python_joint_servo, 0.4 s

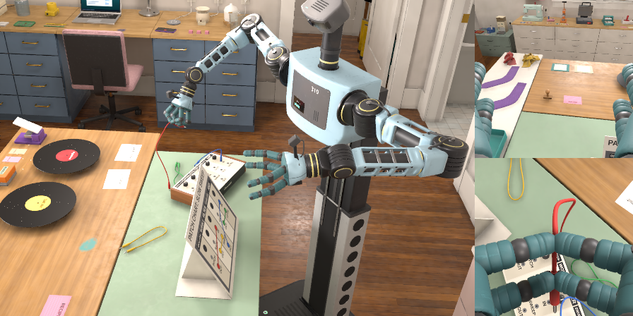R joints 57 109 -88 110 117 -28 61, 398 -481 320, 54 22 -81, 21 -97 -12, 0, tips 19 -5 109, 19 7 109, -19 6 109, -19 -6 109. L joints 74 99 -68 119 -61 15 -114, 544 329 631, 88 -45 -15, -45 -89 0, 112, tips 19 66 131, 19 -66 131, -19 -66 131, -19 66 131. Torso joints 933. Base. Camera 1134 1234 1374, -43 -72 -54, -86 50 2
right.servo_j([0.988, 1.908, -1.530, 1.920, 2.042, -0.484, 1.060])
right.gripper.move(0.000)
right.move_thumb(0.019, -0.005, 0.109)
right.move_index(0.019, 0.007, 0.109)
right.move_middle(-0.019, 0.006, 0.109)
right.move_ring(-0.019, -0.006, 0.109)
left.servo_j([1.299, 1.729, -1.181, 2.086, -1.060, 0.258, -1.985])
left.gripper.move(0.112)
left.move_thumb(0.019, 0.066, 0.131)
left.move_index(0.019, -0.066, 0.131)
left.move_middle(-0.019, -0.066, 0.131)
left.move_ring(-0.019, 0.066, 0.131)
torso.move(0.933)
base.move(0.000, 0.000, 0.000)

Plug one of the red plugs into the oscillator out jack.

right.servo_j([0.720, 1.871, -1.364, 1.968, 2.034, -0.227, 1.133])
right.move_thumb(0.019, 0.004, 0.101)
right.move_index(0.019, -0.008, 0.096)
right.move_middle(-0.019, -0.007, 0.097)
right.move_ring(-0.019, 0.008, 0.096)
left.servo_j([1.299, 1.730, -1.182, 2.086, -1.057, 0.257, -1.988])
